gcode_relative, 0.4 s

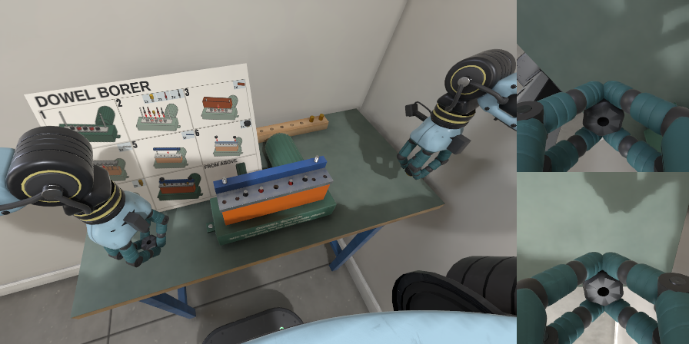R 329 -469 890, -10 -1 -100, 0 -100 1, 0, tips 19 -6 130, 19 6 130, -19 7 130, -19 -4 130. L 324 128 889, -5 -8 -100, 81 -58 0, 0, tips 19 7 129, 19 -6 129, -19 -7 129, -19 7 129. Base. Head -17 52. Camera 124 -23 1295, 59 -18 -79, -29 -96 0

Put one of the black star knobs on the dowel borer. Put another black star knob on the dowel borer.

T1 G91 G1 X15.5 Y69.7 Z37.5 A-0.1 B0.0 C35.6 S0.0
T2 G91 G1 X20.6 Y-51.9 Z42.6 A0.4 B-0.2 C35.0 S0.0
T2 M100 (index) 0.0 1.4 -1.1
T2 M100 (middle) 0.0 0.4 -1.0
